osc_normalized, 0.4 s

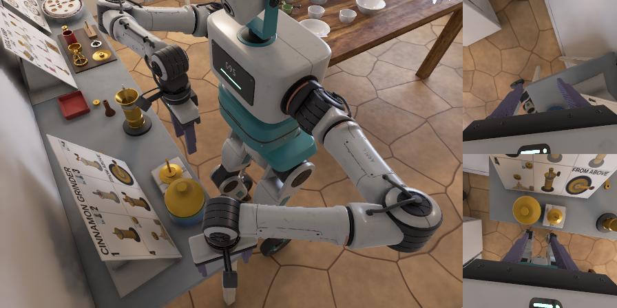R 323 40 251, 0 0 -100, 0 -100 0, 61. L 399 360 168, 0 0 -100, 96 -26 0, 91. Base. Camera 501 545 896, -32 -50 -81, -84 54 0

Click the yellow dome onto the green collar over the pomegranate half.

done
